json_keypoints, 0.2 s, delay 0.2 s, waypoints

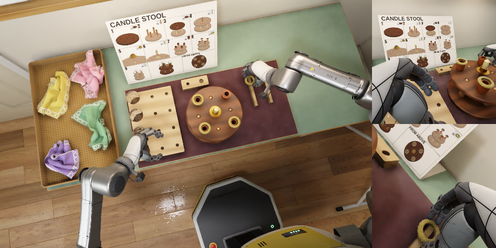R 710 -177 46, 2 1 -100, 96 27 2, 37, tips 14 21 134, 26 74 136, 7 73 135, -11 45 63. L 529 283 192, -13 -60 -79, -98 20 0, 55, tips 13 -15 134, 26 -86 135, 7 -86 136, -11 -43 71. Base. Camera 423 217 1087, 17 -6 -98, -30 -95 0
{"right": {"points": [707.9, -178.0, 165.7, 682.4, -185.0, 45.2, 737.1, -169.5, 46.2], "thumb": [13.6, 20.5, 134.3], "index": [26.3, 73.9, 135.8], "middle": [7.1, 73.4, 134.9], "ring": [-10.7, 45.3, 62.7]}, "left": {"points": [544.5, 355.2, 286.6, 492.5, 290.4, 192.1, 566.4, 275.2, 192.0], "thumb": [12.7, -14.7, 134.1], "index": [25.8, -86.4, 135.1], "middle": [7.2, -86.2, 135.6], "ring": [-10.7, -43.3, 71.0]}, "base": [0.0, 0.0, 0.000]}

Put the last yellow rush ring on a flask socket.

{"right": {"points": [708.2, -178.6, 164.6, 671.8, -187.9, 44.1, 747.4, -166.8, 45.2], "thumb": [12.5, 12.8, 134.3], "index": [25.3, 87.3, 135.8], "middle": [7.1, 86.8, 135.1], "ring": [-10.6, 44.1, 69.2]}, "left": {"points": [544.4, 354.7, 287.2, 492.7, 290.5, 192.3, 566.5, 275.2, 192.3], "thumb": [12.1, -14.6, 134.0], "index": [25.8, -85.7, 135.1], "middle": [7.2, -85.8, 135.5], "ring": [-10.7, -44.1, 70.6]}, "base": [-0.6, -0.4, 0.001]}
